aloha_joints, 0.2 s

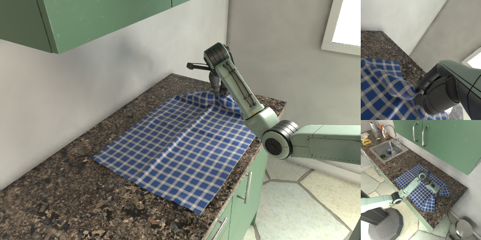R joints -74 56 75 -36 -104 44, 385 672 87, 7 3 -100, 97 22 8, 0, tips 21 54 145, 28 71 151, 5 66 148, -16 64 145. Torso joints 503. Camera -571 223 681, 68 46 -57, 54 -84 -3
[-1.298, 0.979, 1.301, -0.636, -1.816, 0.770, 0.00, 0.021, 0.054, 0.145, 0.028, 0.071, 0.151, 0.005, 0.066, 0.148, -0.016, 0.064, 0.145, 0.503]

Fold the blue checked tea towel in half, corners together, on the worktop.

[-1.305, 0.975, 1.321, -0.641, -1.821, 0.767, 0.00, 0.024, 0.076, 0.134, 0.026, 0.051, 0.142, 0.005, 0.060, 0.145, -0.016, 0.064, 0.145, 0.503]
